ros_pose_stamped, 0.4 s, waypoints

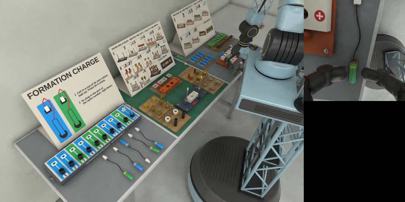R 198 -353 29, 0 0 -100, -97 22 0, 23, tips 0 -24 157, 30 125 157, 0 22 160, -30 125 157. Base. Camera 245 956 915, 27 -66 -70, -92 -38 1
pose: {position: {x: 0.1983, y: -0.3525, z: 0.0286}, orientation: {x: -0.623, y: 0.782, z: 0.001, w: 0.001}}
gripper: {position: 0.0228}
thumb: {thumb_x: 0.0000, thumb_y: -0.0242, thumb_z: 0.1574}
index: {index_x: 0.0303, index_y: 0.1248, index_z: 0.1568}
middle: {middle_x: 0.0000, middle_y: 0.0218, middle_z: 0.1600}
ring: {ring_x: -0.0303, ring_y: 0.1246, ring_z: 0.1571}
base: {forward: 0.0000, left: 0.0000, turn_left: 0.000}

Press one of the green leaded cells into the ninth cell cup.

pose: {position: {x: 0.1994, y: -0.3542, z: 0.0085}, orientation: {x: -0.620, y: 0.785, z: 0.001, w: 0.001}}
gripper: {position: 0.0229}
thumb: {thumb_x: 0.0000, thumb_y: -0.0243, thumb_z: 0.1575}
index: {index_x: 0.0303, index_y: 0.1251, index_z: 0.1572}
middle: {middle_x: 0.0000, middle_y: 0.0219, middle_z: 0.1601}
ring: {ring_x: -0.0303, ring_y: 0.1248, ring_z: 0.1572}
